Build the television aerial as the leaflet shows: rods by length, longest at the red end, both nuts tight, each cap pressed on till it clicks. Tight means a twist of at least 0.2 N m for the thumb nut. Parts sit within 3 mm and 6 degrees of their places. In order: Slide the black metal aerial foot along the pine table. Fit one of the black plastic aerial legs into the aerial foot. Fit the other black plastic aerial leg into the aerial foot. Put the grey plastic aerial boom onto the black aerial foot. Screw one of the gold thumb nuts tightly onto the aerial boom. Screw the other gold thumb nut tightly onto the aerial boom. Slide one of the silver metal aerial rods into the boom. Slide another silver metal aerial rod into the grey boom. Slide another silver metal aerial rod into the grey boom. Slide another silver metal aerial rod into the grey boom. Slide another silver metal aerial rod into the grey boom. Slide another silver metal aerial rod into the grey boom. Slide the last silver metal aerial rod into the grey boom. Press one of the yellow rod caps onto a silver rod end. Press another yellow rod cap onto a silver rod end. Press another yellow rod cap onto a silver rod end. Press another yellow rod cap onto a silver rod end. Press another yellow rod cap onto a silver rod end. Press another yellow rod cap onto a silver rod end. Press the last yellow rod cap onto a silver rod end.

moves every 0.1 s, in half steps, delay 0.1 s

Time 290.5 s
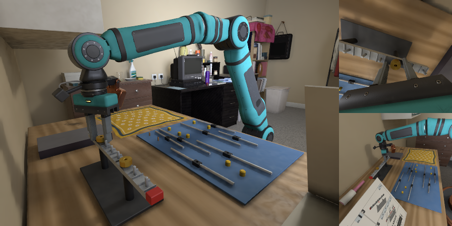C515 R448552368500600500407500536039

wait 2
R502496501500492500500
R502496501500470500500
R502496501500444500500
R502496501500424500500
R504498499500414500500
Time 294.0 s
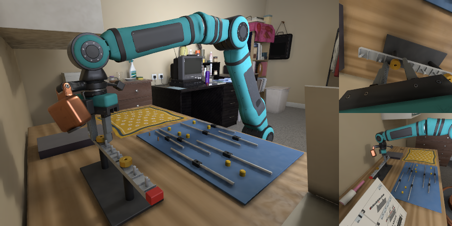C515 R449552368501600500593500463039

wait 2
R502496499500500500497
hold
R502496499500500500497
R502498501500500500497
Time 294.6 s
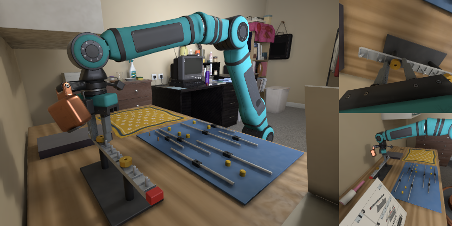C515 R449552368501600500593499463034

R502498501500500500497
R502498501501500502497
R502496499501500502497
R502496499500500500497
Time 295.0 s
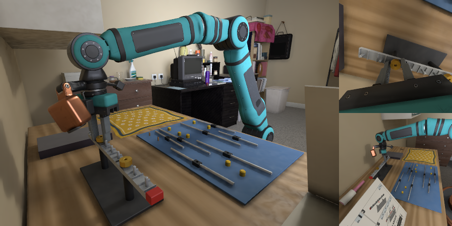C515 R449552368501600501593500463028

R502496499500500500497
R502498501500500500497
R502496501500500500497
hold
R502496501500500500497
hold
hold
hold
R502496501500500500497
hold
R502496499
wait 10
R502496499498510501500
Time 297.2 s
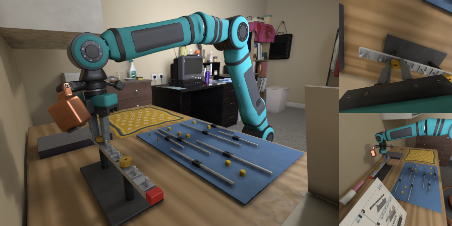C515 R449552368501600501593500464025

R502496499498540501500
R502496499500572500500
R502496501500596500500
R502498501500608500500
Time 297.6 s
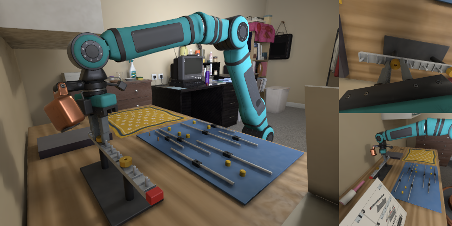C515 R449552368501600500584499445025

R502498501501614502500
R502498501501616502500
R502496501501616502500
R502496501500616500500
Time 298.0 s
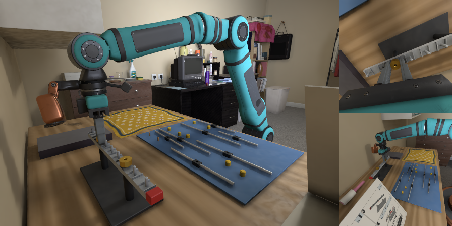C515 R449552368501600500540500408025

R504496501500614500500
R504496501500614500500
R504496501501614502500
R504496499500616500500
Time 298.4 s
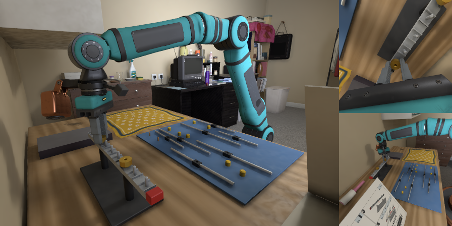C515 R448552368501600499482499402025

R502496499500616500500
R502496499500616500500
R502496499500616500500
R502496499500616500500
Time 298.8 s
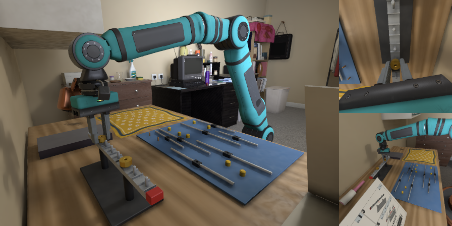C515 R448552368500600499429499429025

R504496499500616500500
R504496499500616500500
R502498499500616500500
R502498501500616500500
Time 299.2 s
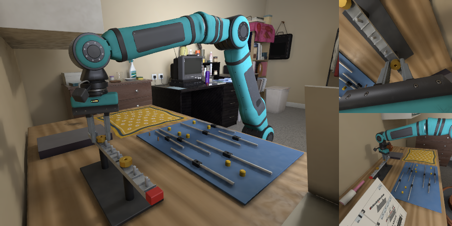C515 R448552368500600499402499481027

R502498501500606500500
R502498501500576500500
R504498499500544500506
hold
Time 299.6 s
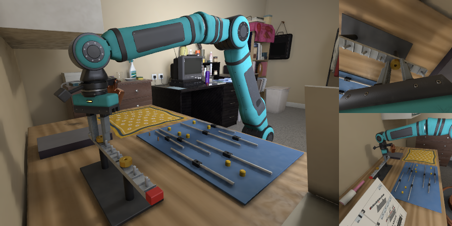C515 R448552368499600500405500532025

R504496499500508500506
R502496499500504500500
hold
hold
hold
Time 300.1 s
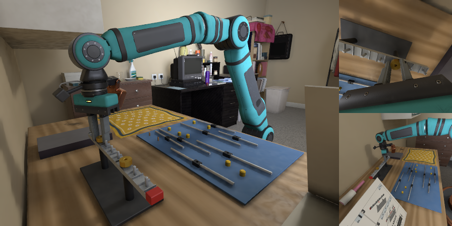C515 R448552368499600500407500536025

R502496499500500500515
R502496499500500500514
hold
R502498501
hold
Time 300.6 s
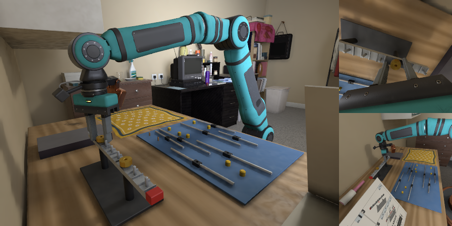C515 R448552368500600500407500536039

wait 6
R502496501500492500500
R502496501500468500500
R502496501500444500500
R502496499500424500500
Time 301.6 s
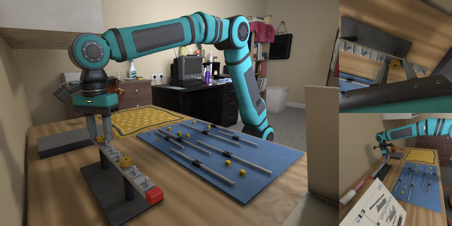C515 R448552368500600500404500529039

R504498499500416500500
R504498499501412502500
R504498501501412502500
R502496501498410501500
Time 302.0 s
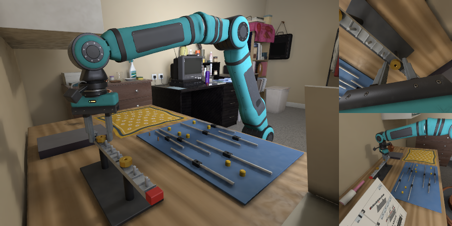C515 R448552368500600500401500487039

R502496501500410500500
R501496502500410500500
R502496499500410500500
R502496499500412500500
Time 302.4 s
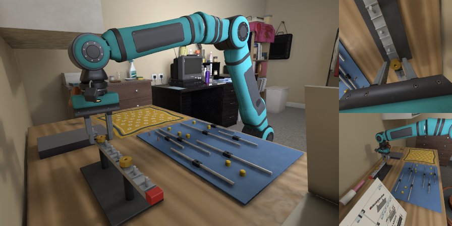C515 R448552368500600500417500444039

R502496499498412501500
R502498501498412501500
R502498501498410501500
R502496501500410500500
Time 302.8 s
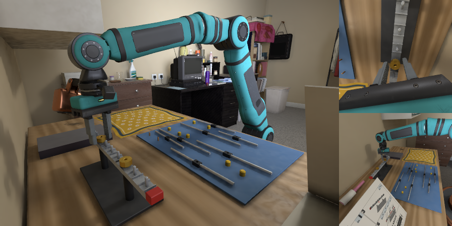C515 R448552368501600499451500413039

R502496501500410500500
R502496501500410500500
R504496501500410500500
R504496501498412501500
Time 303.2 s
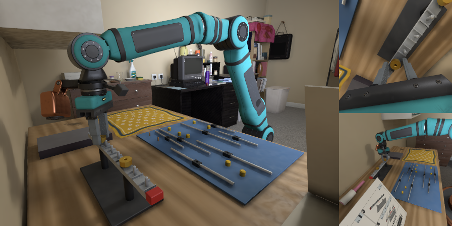C515 R449552368501600500496500400039

R504498499498412501500
R502498499498412501500
R502498499500410500500
R502498501500410500500
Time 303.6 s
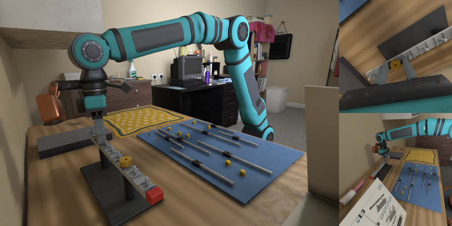C515 R449552368501600500541499409039

R502498501500410500500
R502498499500410500500
R502498499498410501500
R502496499498418501500
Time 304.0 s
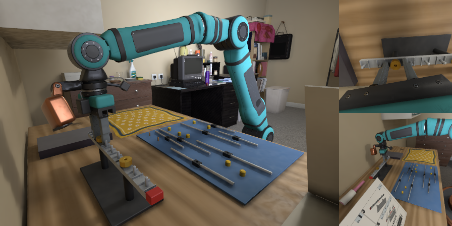C515 R449552368501600501578500437039

R502496499498442501500
hold
R502496499500486500500
hold
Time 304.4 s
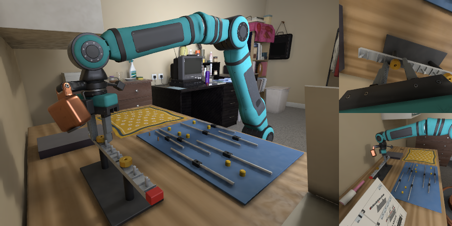C515 R449552368501600500593499463039

hold
R502498499
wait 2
R502496499500500500497
hold
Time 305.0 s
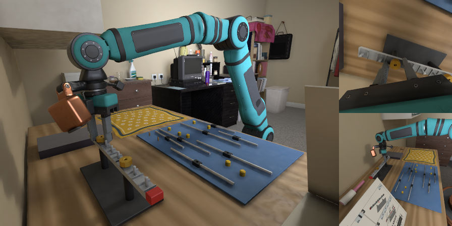C515 R449552368501600500593499464039

R502496501500500500497
R502498501500500500497
R502498501500500500497
R502498499500500500497
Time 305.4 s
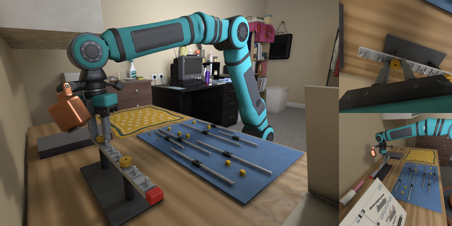C515 R449552368501600500593499464031

R502496499501500502497
R502496499501500502497
R502496501501500502497
R502496501500500500497
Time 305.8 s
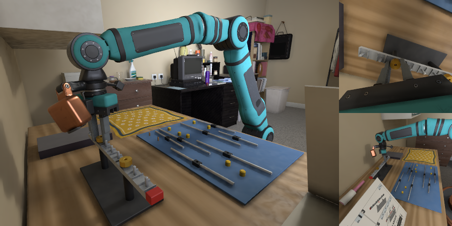C515 R449552368501600501593500464025

R502496501500500500497
hold
R502496501500500500497
hold
hold
R502496499500500500497
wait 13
R502496501500510500500
R502496501500540500500
R502496501500574500500
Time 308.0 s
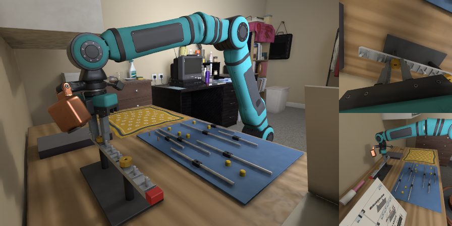C515 R449552368501600501593500463025

R502498501500592500500
R502498499500584500506
R502498499500568500506
R502498501500552500500
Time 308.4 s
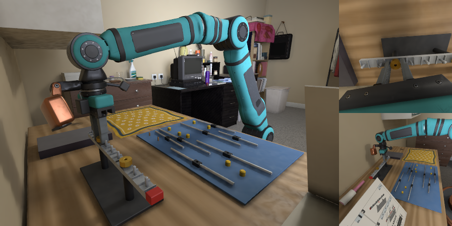C515 R449552368501600500570499429027

R504498501500544500500
R504496501501540502500
R502496501501538502500
R502496499501538502500
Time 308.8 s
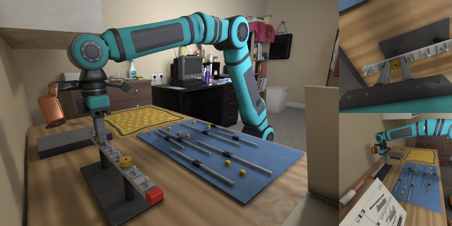C515 R449552368501600500551500414026

R502496499500538500500
R502496501500544500506
R504496501498566501500
R504496501498588501500
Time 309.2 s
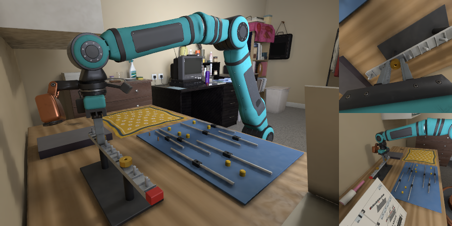C515 R448552368501600500533500406026

R504496501500598500506
R502498501500586500506
R502498501500568500500
R502498499500552500500
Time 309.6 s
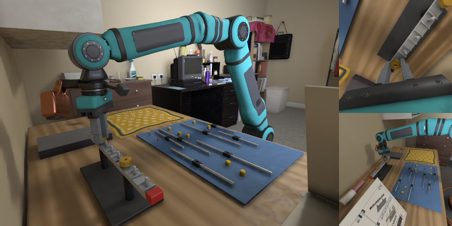C515 R449552368501600500488500401027

R502498501500542500500
R502498499500540500500
R502496499500538500500
R502496499500538500506
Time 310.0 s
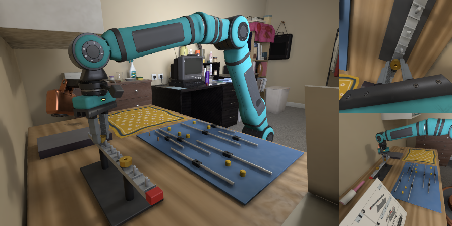C515 R449552368501600499465499406025

R504496501500538500500
R504496501500546500500
R504496501500566500506
R502496501500588500500
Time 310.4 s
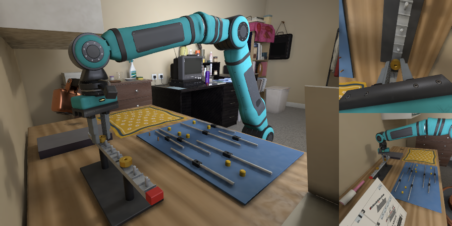C515 R449552368501600499447500415026

R502496501500598500506
R502498501501586502506
R502498499501568502500
R504498499500552500500
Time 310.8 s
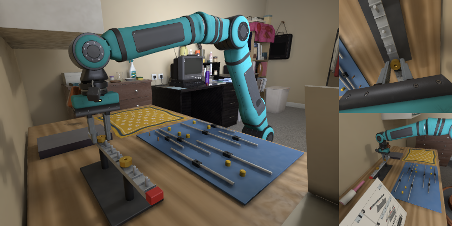C515 R448552368500600499415499448026

R504498499500544500500
R502498501500540500506
R502496499500538500500
R502496499500540500500
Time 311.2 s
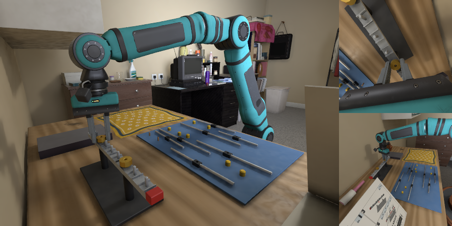C515 R449552368499600499405499468026

R502496499500540500506
R502496499500546500500
R502496499500566500506
R502496499500588500500
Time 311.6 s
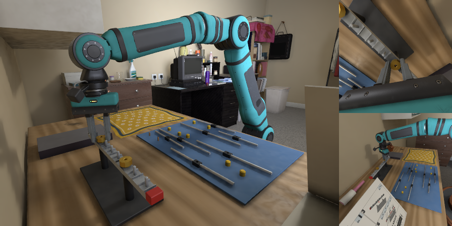C515 R448552368499600499401499489027

R502498499500594500506
R504498499500572500500
R504498501
R504496501500518500500
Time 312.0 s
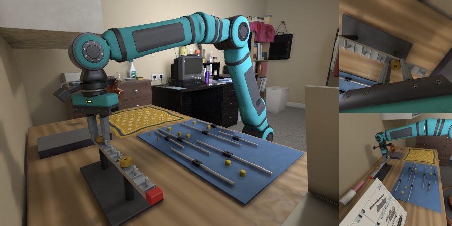C515 R448552368499600499405499531025

R504496501500506500506
hold
hold
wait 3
R502496501500500500514
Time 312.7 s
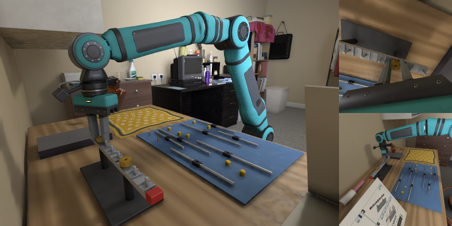C515 R448552368499600499407499536025

hold
hold
R502498499
R502498499
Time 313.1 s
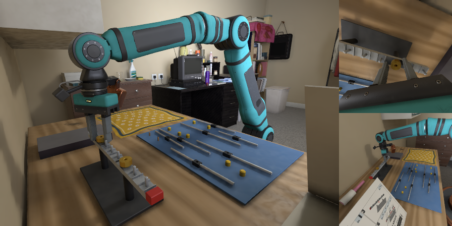C515 R448552368499600499407499536039

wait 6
R502496501500492500500
R502496501500470500500
R502496501500444500500
R502498501500424500500
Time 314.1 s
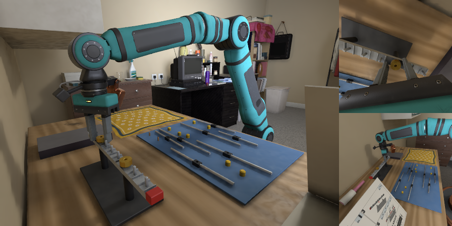C515 R448552368499600499404500530039

R502498501500414500500
R502498501500412500500
R504496501500412500500
R504496499499412502500
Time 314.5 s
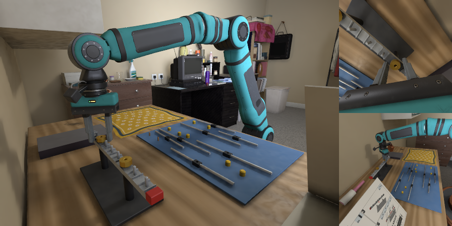C515 R448552368500600499401500487039

R504496499499410502500
R502496499498410501500
R502498501500410500500
R502498501500410500500
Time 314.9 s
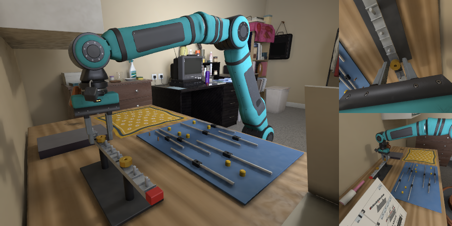C515 R448552368500600499417499444039

R502498501500410500500
R502496501500412500500
R502496501500412500500
R502496501500412500500
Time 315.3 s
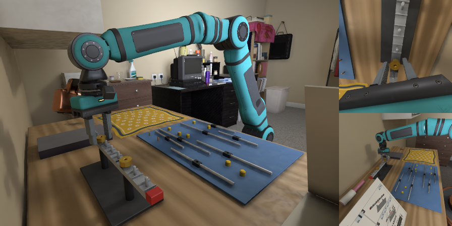C515 R448552368501600499451500413039

R502496501498410501500
R502496499498410501500
R502496499498410501500
R502496501501410502500
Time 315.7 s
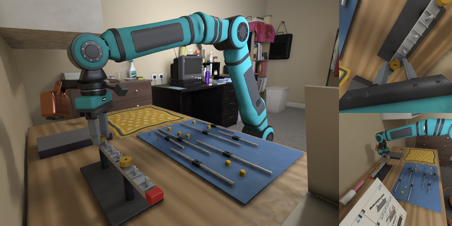C515 R449552368501600499496499400039

R502498501501410502500
R502496499500516500500
hold
hold
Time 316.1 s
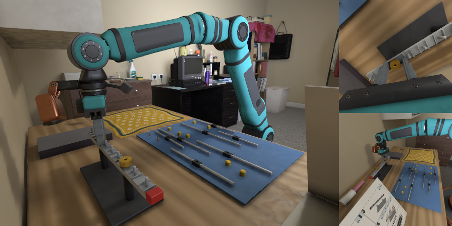C515 R449552368501600500527500404039

hold
R502498501
R502498501500506500520
R502498501500506500500
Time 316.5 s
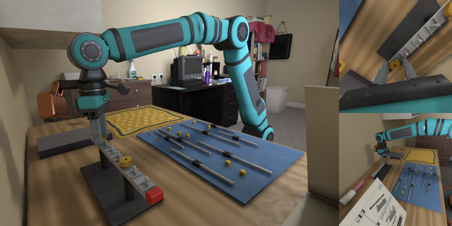C515 R449552368502600499506499400039

R502498501500508500500
R502498501500510500500
R502498499500510500500
R502498501500512500500
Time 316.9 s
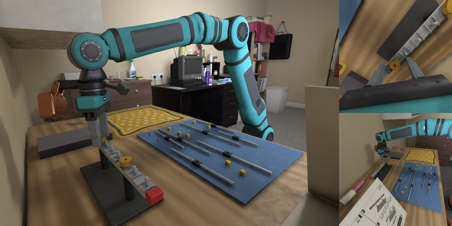C515 R449552368502600499502499400058

R502498501500512500500
R504498501500512500500
R504498499500512500500
R504498499500510500500
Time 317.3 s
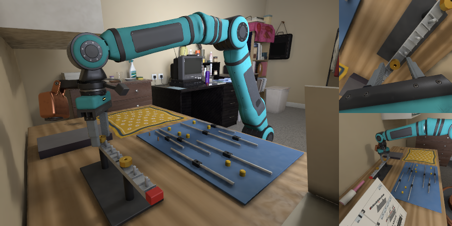C515 R449552368502600499496499400059

R502498499500508500500
hold
hold
hold
